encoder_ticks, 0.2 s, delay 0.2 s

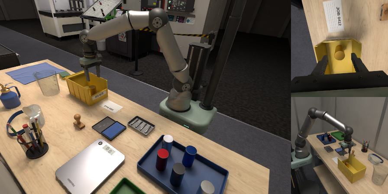R joints 42 23 -15 89 7 68 31, 359 -424 167, 0 0 -100, 100 2 0, 62. Torso joints 505. Camera 834 303 578, -68 -49 -55, -61 79 5
2522,2315,1872,3064,2124,2822,2395,62,505

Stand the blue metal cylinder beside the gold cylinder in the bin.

2422,2191,1885,3220,2088,2784,2508,66,505
